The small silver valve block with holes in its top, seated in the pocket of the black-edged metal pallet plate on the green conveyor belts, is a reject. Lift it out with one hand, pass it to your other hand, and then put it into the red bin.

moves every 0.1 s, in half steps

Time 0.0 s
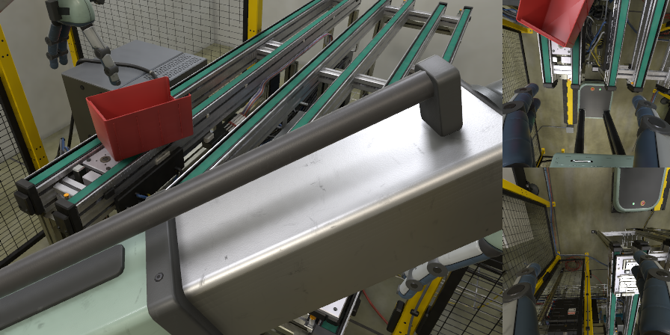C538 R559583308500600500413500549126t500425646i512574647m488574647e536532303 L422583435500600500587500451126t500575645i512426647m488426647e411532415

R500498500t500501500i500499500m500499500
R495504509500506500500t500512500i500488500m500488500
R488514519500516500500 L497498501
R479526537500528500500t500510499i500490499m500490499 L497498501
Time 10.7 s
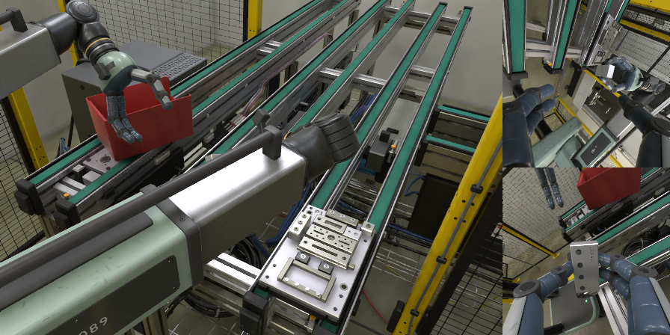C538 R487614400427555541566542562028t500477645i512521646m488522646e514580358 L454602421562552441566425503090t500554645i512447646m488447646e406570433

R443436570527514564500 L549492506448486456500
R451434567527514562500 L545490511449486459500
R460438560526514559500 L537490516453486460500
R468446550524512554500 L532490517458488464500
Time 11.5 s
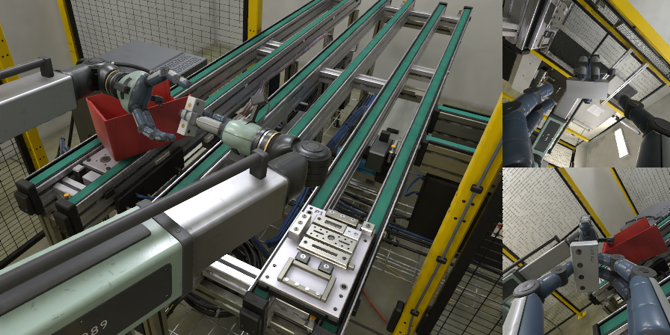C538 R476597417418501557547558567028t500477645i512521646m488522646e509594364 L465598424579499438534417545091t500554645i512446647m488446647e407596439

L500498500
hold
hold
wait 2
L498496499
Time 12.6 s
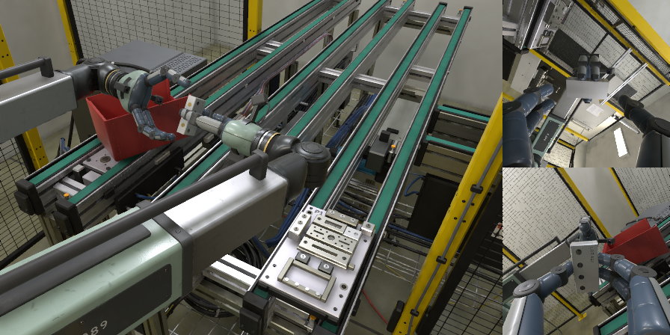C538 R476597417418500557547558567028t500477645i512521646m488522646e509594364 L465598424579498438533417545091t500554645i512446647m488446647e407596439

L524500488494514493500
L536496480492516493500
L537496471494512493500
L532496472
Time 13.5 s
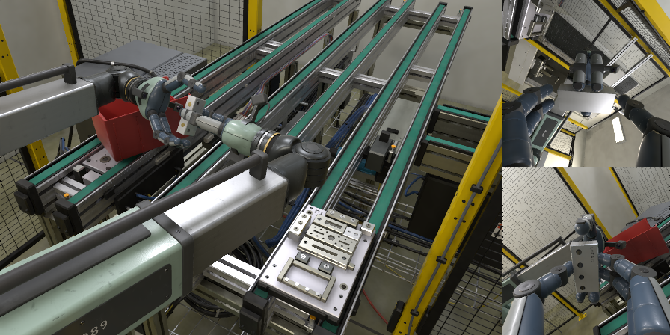C538 R476597417418500557547558567028t500477645i512521646m488522646e509594364 L473597419572492431534418546091t500554645i512446647m488446647e417599439

Lt500487500i500512500m500512500
Li500512500m500512500
Li500512500m500512500
Lt500505500i500512500m500512500
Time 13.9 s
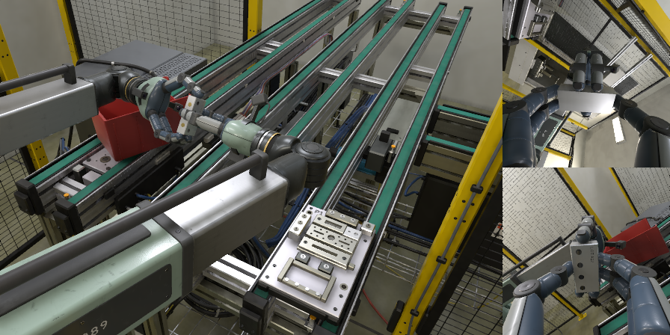C538 R476597417418500557547558567028t500477645i512521646m488522646e509594364 L473597419572492431534418546069t500544646i512457647m488457647e417599439

Lt500502500i500503500m500503500
Lt500488499i500509499m500509499
Lt500477497i500518497m500518497
Lt500476496i500521496m500521496
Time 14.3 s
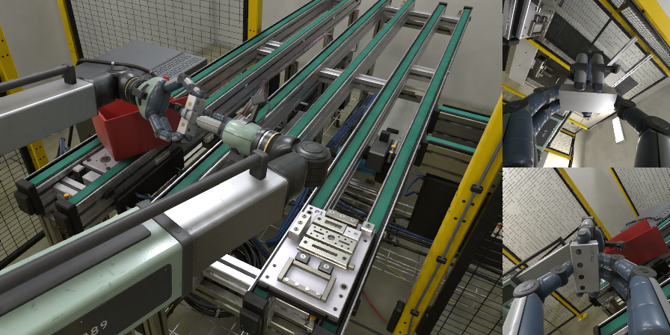C538 R476597417418500557547558567028t500477645i512522646m488522646e509594364 L473598419572492431534418546066t500543645i512461647m488460647e417599439

Lt500473495i500526495m500527495
Li500526495
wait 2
R499498497t500513496i500489497m500489497 L500496500
Rt500499500i500499500m500499500 L497494503
R508498490t500498500i500502500m500502500 L487496512
R519500484t500496500i500504500m500504500 L475500527503498503500
R536500473t500490500i500510500m500511500 L462506548509492516500
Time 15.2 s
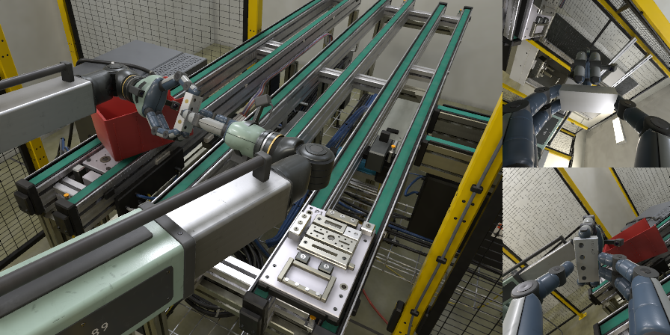C538 R478597415418500557546558567035t500473645i512525646m488526647e510594363 L471598422573493432535418545066t500544645i512461647m488461647e416599440

R546500469t500480500i500521500m500521499 L456510564516484532500
R545498468t500484500i500518500m500517500 L459510574521478545500
R536498473t500490500i500511500 L462508575525474552500
R521496485 L464508576528470556500
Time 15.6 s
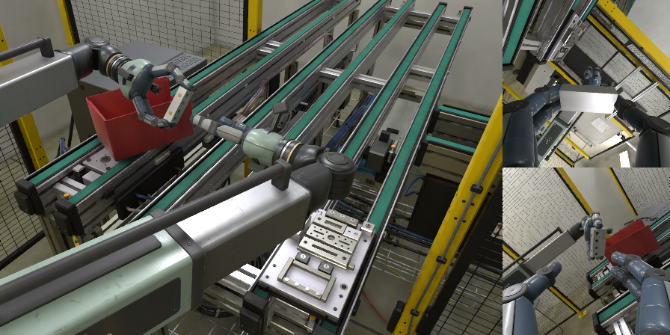C538 R485597410418500557547558567071t500456646i512543647m488544647e516595359 L464601435579522443551424541066t500544645i512461647m488461647e407588446

R509498493 L462510577529470558500
L457512578531470559500
L451514577531470559500
L446512578531470559500
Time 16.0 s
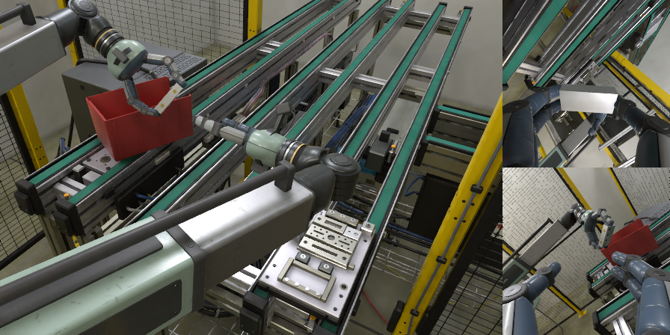C538 R486597410418500557547558567072t500455646i512544647m488544647e517595358 L456604449573559465569439539066t500544645i512461647m488461647e402572447

L442510578529470558500
L438508577529470558500
L434510577529470558500
L431510578530470561500
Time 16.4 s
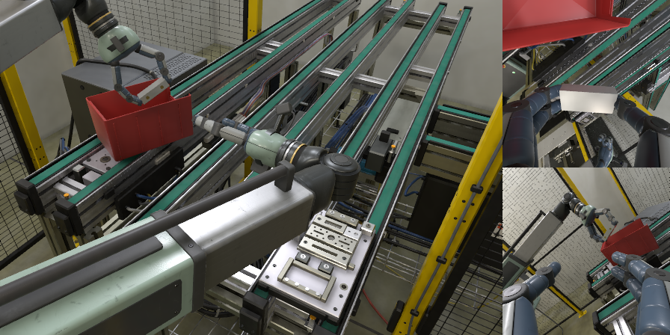C538 R486597410418500557547558567072t500455646i512544647m488544647e517595358 L444607464551585489580458544066t500544645i512461647m488461647e403560448

L430510580531470559500
L434510575528472556500
L438512566526474551500
L453512550521480540500
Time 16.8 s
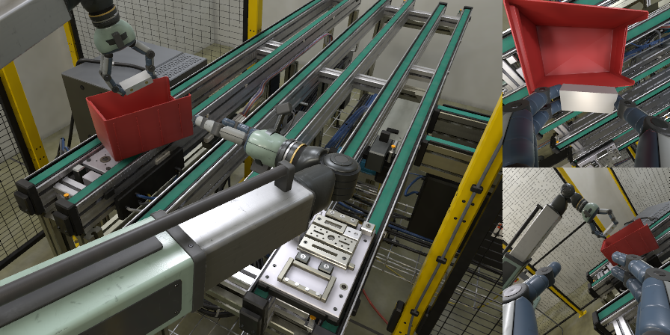C538 R486597410418500557547558567072t500455646i512544647m488544647e517595358 L432609477523597508582476552066t500544645i512461647m488461647e408555449

L467510535514486529500t500472494m500524495
L482506519509492516500
L493502508503496508500
L497500501
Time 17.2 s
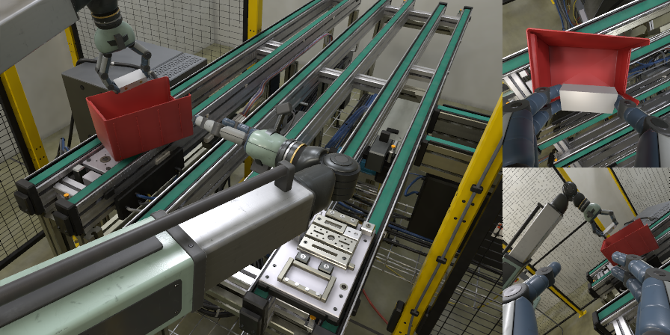C538 R486597410418500557547558567072t500455646i512544647m488544647e517595358 L428611482510598516581483556066t500544645i512461647m488461647e411555449

hold
hold
L498508506501500498500
L495524513
L493552519503502497500
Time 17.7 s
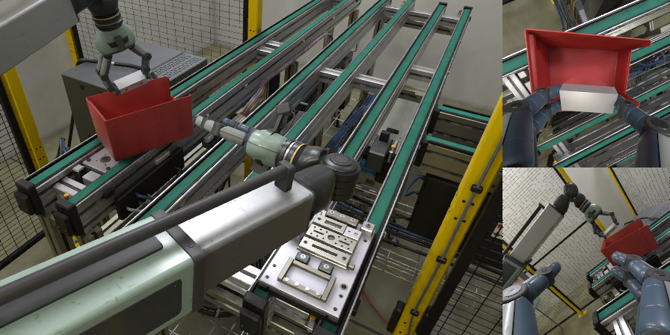C538 R486597410418500557547558567072t500455646i512544647m488544647e517595358 L427613483510598516581482556066t500544645i512461647m488461647e411557450

L495576519504502495500
L499600515
L502612507
L504614500
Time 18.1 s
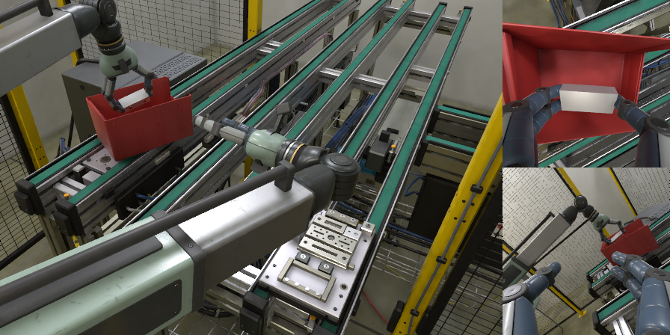C538 R486597410418500557547558567072t500455646i512544647m488544647e517595358 L427629486512598518581480555066t500544645i512461647m488461647e410571452

L504608495
L503588497
L503568499
L502546501
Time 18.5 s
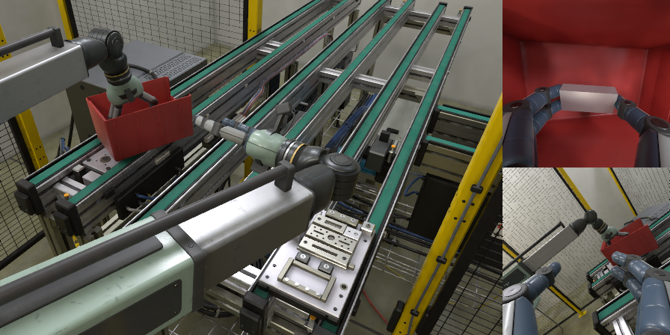C538 R486597410418500557547558567072t500455646i512544647m488544647e517595358 L428646485512598518581480555066t500544645i512461647m488461647e410586451

L501532498
L498518499
hold
L498500499
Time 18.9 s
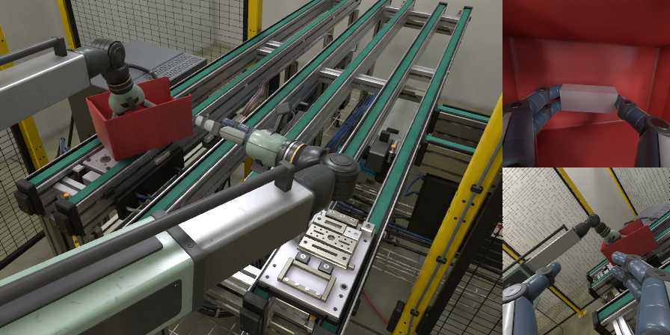C538 R486597410418500557547558567072t500455646i512544647m488544647e517595358 L428651485512598518581480555066t500544645i512462647m488461647e410590451

hold
hold
Lt500485498i500512498m500512498
L499496497t500499500i500500501m500500501
Lt500502500i500498500m500498500
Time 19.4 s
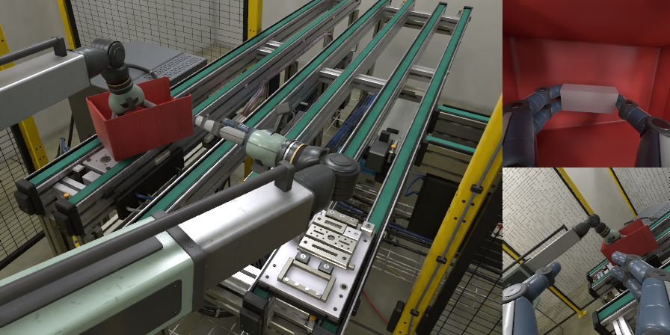C538 R486597410418500557547558567072t500455646i512544647m488544647e517595358 L428651485512598518581480555069t500546645i512460647m488460647e410590451

L501492498t500503500i500496500m500496500
L500484500t500509500i500488499m500488499
L500472500i500488499m500488499
L499452502t500503500i500492500m500492500
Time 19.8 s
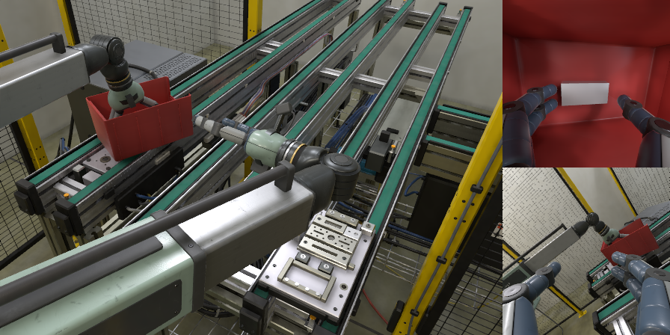C538 R486597410418500557547558567072t500455646i512544647m488544647e517595358 L428648485512598518581480555087t500554645i512450647m488449646e410588451

L497432501m500498500
L496412500
L494396500
L494388500i500501500
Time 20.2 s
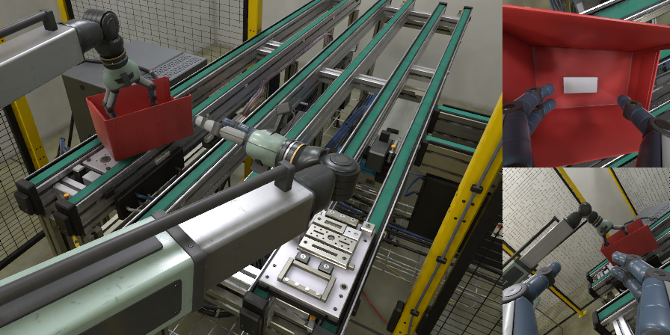C538 R486597410418500557547558567072t500455646i512544647m488544647e517595358 L427635485512598518581480555087t500553645i512448647m488449646e410576451

L494388500
L494398500
L496410500
L497430501
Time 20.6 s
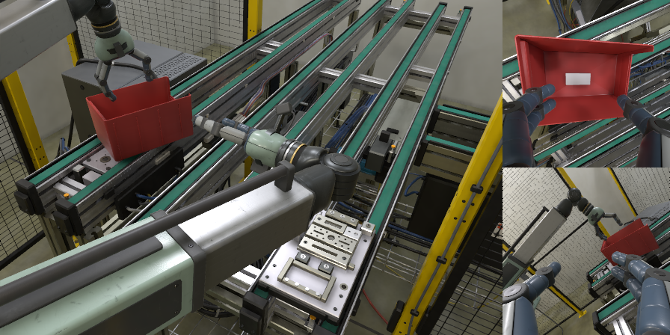C538 R486597410418500557547558567072t500455646i512544647m488544647e517595358 L426615485512598518581480555087t500553645i512449647m488449646e409560452

L499448502
L500470500
hold
hold
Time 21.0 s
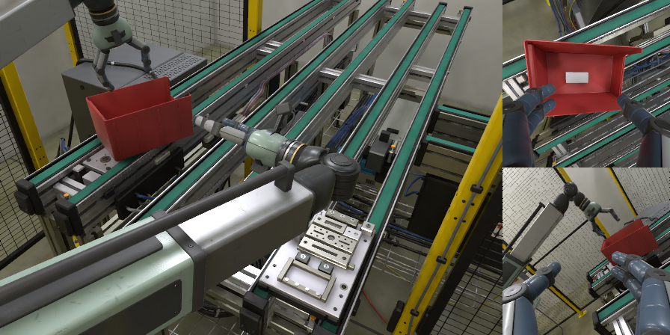C538 R486597410418500557547558567072t500455646i512544647m488544647e517595358 L426610486512598518581480555087t500553645i512449647m488449646e409555452

hold
hold
hold
hold
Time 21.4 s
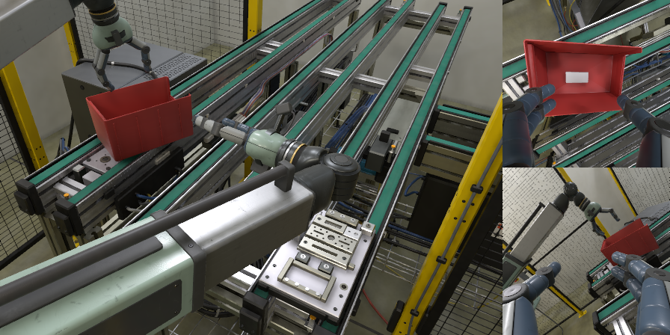C538 R486597410418500557547558567072t500455646i512544647m488544647e517595358 L426610486512598518581480555087t500553645i512449647m488449646e409555452

hold
hold
hold
hold
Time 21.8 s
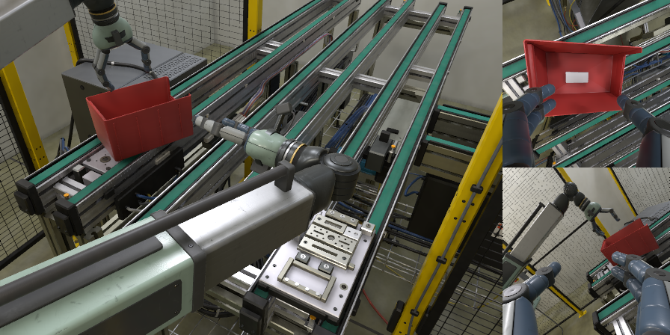C538 R486597410418500557547558567072t500455646i512544647m488544647e517595358 L426610486512598518581480555087t500553645i512449647m488449646e409555452

done
